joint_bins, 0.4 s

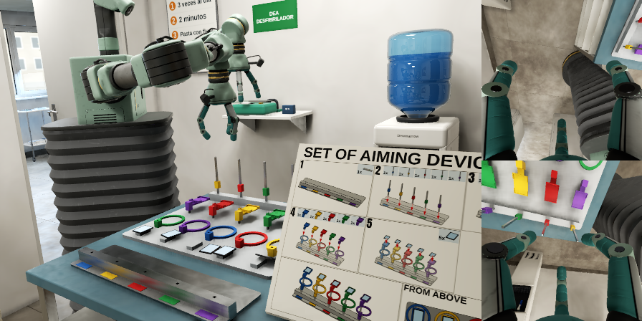R joints 99 57 -86 129 -114 112 94, 376 -236 224, 0 8 -100, -54 84 6, 78, tips 0 -53 147, 38 22 147, -38 22 147. L joints 111 23 -89 102 -109 116 -49, 448 63 307, 0 0 -100, 0 -100 0, 142, tips 0 82 147, 71 -41 147, -71 -41 147. Torso joints 425. Base. Camera 366 -1468 407, 5 98 -21, 100 -6 -6

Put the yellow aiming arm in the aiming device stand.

108 119 123 144 117 107 118 77 128 139 128 118 122 128 138 122 128 128 128 128 128 128 128 128 255 128 128 128 128 128 128 128 128 128 128 128 128 128
